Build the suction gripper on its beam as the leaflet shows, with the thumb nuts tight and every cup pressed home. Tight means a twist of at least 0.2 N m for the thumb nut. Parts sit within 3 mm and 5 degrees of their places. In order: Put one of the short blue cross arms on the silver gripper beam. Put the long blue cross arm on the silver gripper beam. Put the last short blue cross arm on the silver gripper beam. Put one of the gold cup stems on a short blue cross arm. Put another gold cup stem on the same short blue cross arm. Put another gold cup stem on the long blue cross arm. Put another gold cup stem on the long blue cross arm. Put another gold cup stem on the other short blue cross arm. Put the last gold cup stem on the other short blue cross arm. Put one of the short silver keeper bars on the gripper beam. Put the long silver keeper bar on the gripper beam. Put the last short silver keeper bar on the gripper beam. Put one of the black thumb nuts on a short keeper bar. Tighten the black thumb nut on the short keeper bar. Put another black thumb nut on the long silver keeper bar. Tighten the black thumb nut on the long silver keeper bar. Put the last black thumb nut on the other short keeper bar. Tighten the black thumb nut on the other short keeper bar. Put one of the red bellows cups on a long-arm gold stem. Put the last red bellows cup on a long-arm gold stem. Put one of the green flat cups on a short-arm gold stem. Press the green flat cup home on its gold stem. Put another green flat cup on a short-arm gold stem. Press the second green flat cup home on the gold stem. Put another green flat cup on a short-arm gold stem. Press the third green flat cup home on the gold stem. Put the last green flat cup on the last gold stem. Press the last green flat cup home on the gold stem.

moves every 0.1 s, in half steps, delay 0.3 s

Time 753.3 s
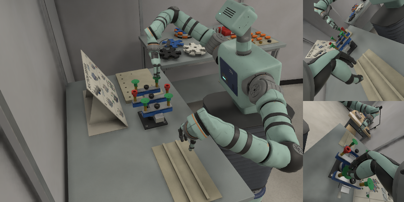C536 R501648505498600498503498400005t513531605i518548605m503548605e530601597 L528659399500600501531501405036t513485604i518436605m503437605e600644370

R500500502
R502500502
R502502504
R502504504
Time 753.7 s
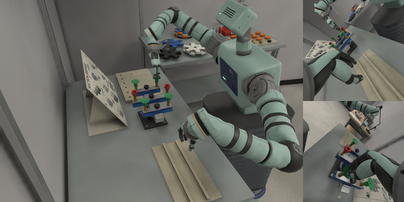C536 R501649505498600498503498400005t513530605i518548605m503548605e529601596 L528659399500600501531501405036t513485604i518436605m503437605e600644370

R502506502t499500500
hold
R500508500
Rt500499500
R500510502
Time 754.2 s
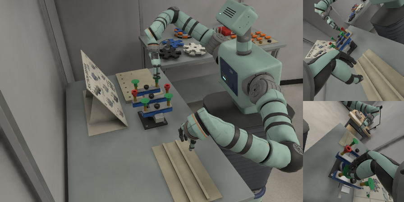C536 R501649506498600498503498400004t513531605i518548605m503548605e529601597 L528658399500600501531501405036t513485604i518436605m503437605e600644370

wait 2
R500504502
R502498502e502496498
R502494502e504494498
R502492502
hold
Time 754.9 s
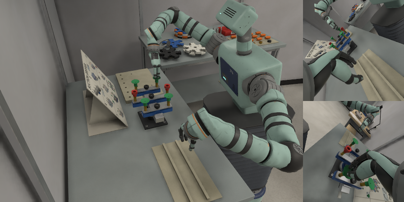C536 R501649505498600498503499400005t513530604i518548605m503548605e529601596 L528659399500600501532501405036t513485604i518436605m503437605e600644370

hold
hold
hold
R500496502t500497500i500503500m500503500
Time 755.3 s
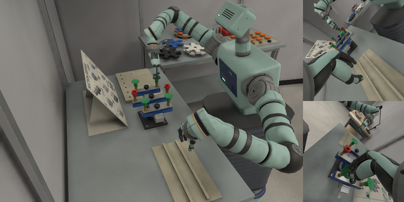C536 R501649505498600498503498400005t513530605i518548605m503548605e530600596 L528658399500600502532501405036t513485604i518436605m503437605e600644370

Rt500492500i500509500m500509500
Rt500487500i500514500m500514500
Rt500483500i500517500m500515500
Rt500485500i500515500m500514500
